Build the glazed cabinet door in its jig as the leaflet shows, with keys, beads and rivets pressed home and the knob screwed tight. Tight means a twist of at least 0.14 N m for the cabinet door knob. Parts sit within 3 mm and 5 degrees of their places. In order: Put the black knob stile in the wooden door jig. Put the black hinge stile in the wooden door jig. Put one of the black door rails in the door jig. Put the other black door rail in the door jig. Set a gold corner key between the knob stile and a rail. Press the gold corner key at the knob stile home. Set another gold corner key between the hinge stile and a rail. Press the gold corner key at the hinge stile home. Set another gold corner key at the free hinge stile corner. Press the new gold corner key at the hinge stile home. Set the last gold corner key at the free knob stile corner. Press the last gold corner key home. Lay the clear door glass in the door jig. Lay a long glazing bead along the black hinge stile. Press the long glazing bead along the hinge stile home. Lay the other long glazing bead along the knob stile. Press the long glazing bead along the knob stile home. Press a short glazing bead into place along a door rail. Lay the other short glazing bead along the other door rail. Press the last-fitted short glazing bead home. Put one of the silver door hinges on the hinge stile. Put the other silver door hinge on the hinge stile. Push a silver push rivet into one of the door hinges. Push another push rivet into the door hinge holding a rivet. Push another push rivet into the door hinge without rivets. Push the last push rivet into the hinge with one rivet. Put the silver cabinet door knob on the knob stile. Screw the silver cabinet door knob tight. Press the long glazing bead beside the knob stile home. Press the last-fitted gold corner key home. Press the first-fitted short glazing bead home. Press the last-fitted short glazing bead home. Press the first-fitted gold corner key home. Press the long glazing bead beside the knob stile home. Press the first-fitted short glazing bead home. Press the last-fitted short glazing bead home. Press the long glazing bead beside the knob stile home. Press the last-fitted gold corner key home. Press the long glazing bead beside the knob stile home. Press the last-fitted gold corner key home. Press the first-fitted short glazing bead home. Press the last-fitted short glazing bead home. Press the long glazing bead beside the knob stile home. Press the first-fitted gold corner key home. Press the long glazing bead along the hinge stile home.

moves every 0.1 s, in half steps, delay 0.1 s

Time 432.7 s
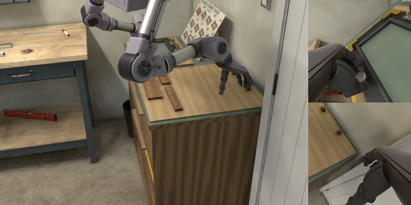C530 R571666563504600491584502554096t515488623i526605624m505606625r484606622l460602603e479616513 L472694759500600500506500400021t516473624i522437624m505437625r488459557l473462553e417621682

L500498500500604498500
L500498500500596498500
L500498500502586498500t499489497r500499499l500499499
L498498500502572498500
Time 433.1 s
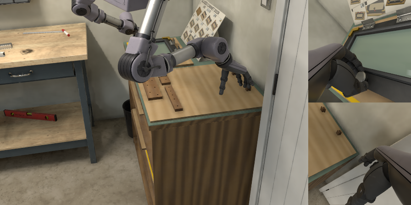C530 R571666563504600491584502554096t515488623i526605624m505606625r484606622l460602603e479616513 L472694758500600500439499421021t516473624i522436624m505437625r488458556l472461552e405609689

L498500500500564498500
L498500502498560500500
L498500502500560500500
L498500502500560500500
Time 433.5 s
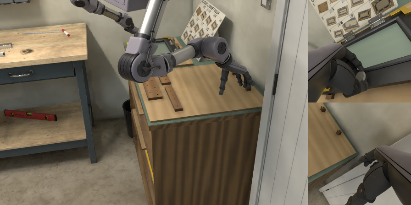C530 R571666563504600491584502554096t515488623i526605624m505606625r484606622l460602603e479616513 L472694758500600500411500455021t516472624i522436625m505437625r488457555l472460551e404600699

L498498502500560500500
L500498500498564500500
L500500502498582500500
L500498500498600500500
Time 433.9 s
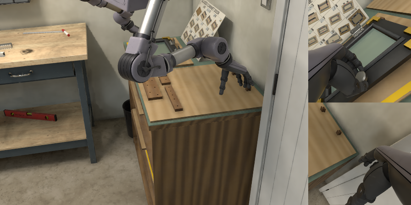C530 R571666563504600491584502554096t515488623i526605624m505606625r484606622l460602603e479616513 L472694758500600500400500498021t516472624i522436625m505436625r488457555l472460551e408596708

L500498500500608500500
L500500500500612500500
L500500502498612500500
L500498500498612502500
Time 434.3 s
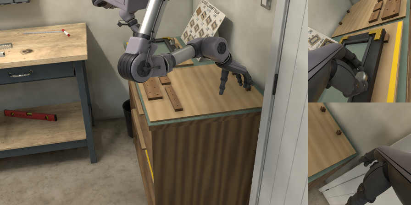C530 R571666563504599491584502554096t515488623i526605624m505606625r484606622l460602603e479616513 L472695758501600501426500567021t516472624i522435625m505436625r488457555l472460551e426604712

L500498500500612502500
L500500500500610502500
L500498500500610504500
L500498500500598504500t500493498i500504499m500505498
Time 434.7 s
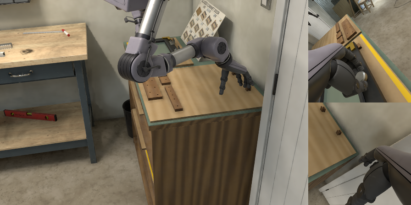C530 R571666563504599491584502554096t515488623i526605624m505606625r484606622l460602603e479616513 L471694758502600500494500600021t515472624i522435625m505436625r488457555l472460551e451610715

L500498500498526504500t500498500i500501500m500502500
L500500500498446502500t500499500i500499500m500499500
L500500500500400502500t500499500
L500500500500388500500t501500500i500499500m500499500
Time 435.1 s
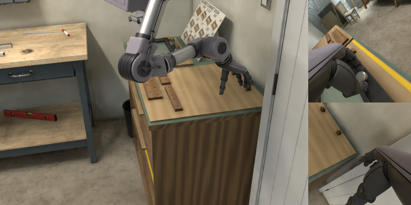C530 R571666563504600491584502554096t515488623i526605624m505606625r484606622l460602603e479616513 L471694758500600500497500600024t515473624i522435625m505435626r488457555l472460551e458610714

L502498498500388498500t501501500i500499500m500499500
L502498500500390498500t500503500i500497500m500497500
L502498500500388498500t500503500i500496500m500497500
L502498500500386496500m500496500r500501503l500501502
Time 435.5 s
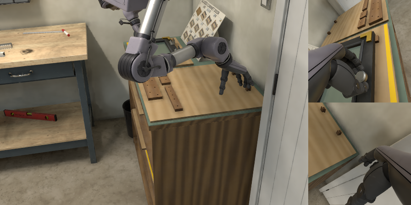C530 R571666563504600491584502554096t515488623i526605624m505606625r484606622l460602603e479616513 L472695758499600501427499569028t515475624i522432625m505432626r488457555l472460551e434607713

L502498498500390496500r500503506l500502505
L500500498500390496500t500501500r500502507l501502505
L502500498500410496500i500499500r500501506l500501505
L502498498502426496500t500501500r500500504l500500504
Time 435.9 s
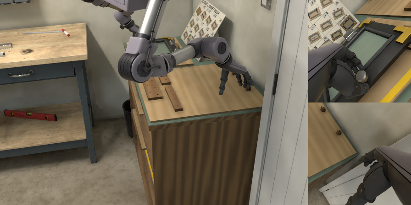C530 R571666563504600491584502554096t515488623i526605624m505606625r484606622l460602603e479616513 L471695758499600500400499500033t515477624i523430625m505429626r489460562l473462556e412598709

L504498500502436498500r500500503
L504500498502438498500
L504500498502440498500
L504500498502442498500
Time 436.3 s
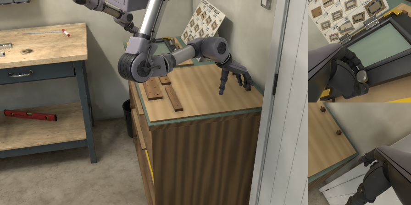C530 R571666563504600491584502554096t515488623i526605624m505606625r484606622l460602603e479616513 L472694758499600499410499456034t515477624i523429625m505429626r489460566l473462559e405598702

L504500500502440498500
L504500500502434498500
L502500500500422500500
L500500500500412500500
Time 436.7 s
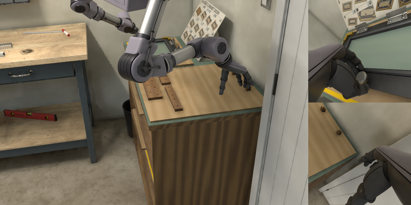C530 R571666563504600491584502554096t515488623i526605624m505606625r484606622l460602603e479616513 L472694758500600499438500422034t515477624i523429625m505429626r489460566l473462559e404606692

L502500502502402500500
L502500502502394502500
L502500502502390502500
L500500502500390502500t500499500i500501500m500503499
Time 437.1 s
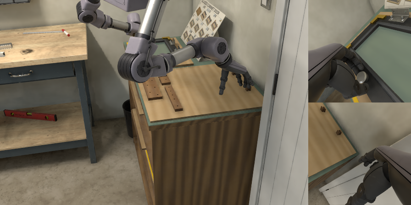C530 R571666563504599491584502554096t515488623i526605624m505606625r484606622l460602603e479616513 L472694759501600499504499400034t515477624i523429625m505429626r489460566l473462559e412616684

L500500500500390502500t500496500i500504500m500506499
L500500500500390502500m500505500
L502500500498388502500t500501500i500503500m500504500
L500498500498410502500i500503500m500503500
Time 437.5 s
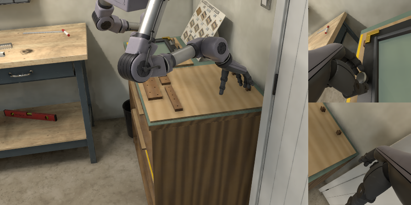C530 R571666563504599491584502554096t515488623i526605624m505606625r484606622l460602603e479616513 L472694759501600500572499431028t515476624i522432625m505434625r489460566l473462559e431626683

L500498500498486502500i500503500
L500502498498566502500i500503500m500499500
L498502496500606502500t500497500i500499500m500501500
L502500500502616500500t501492499i500501500m500503499r500500498l500500499
